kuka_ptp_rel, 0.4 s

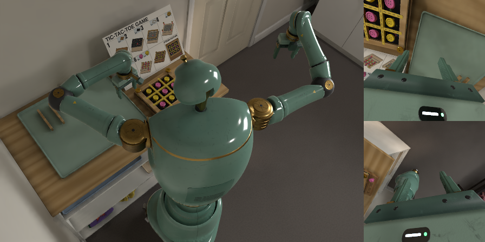R joints 96 82 -58 97 -159 161 -47, 405 -510 294, 1 0 -100, -17 -99 0, 75. L joints 107 56 -93 121 131 -110 -47, 426 233 177, 0 0 -100, -52 85 0, 75. Torso joints 277. Base. Camera -499 257 1386, 50 -17 -85, -23 -97 5

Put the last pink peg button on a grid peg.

L: PTP_REL {A1 -0.39, A2 13.28, A3 1.78, A4 -0.21, A5 1.76, A6 -4.09, A7 -11.14}
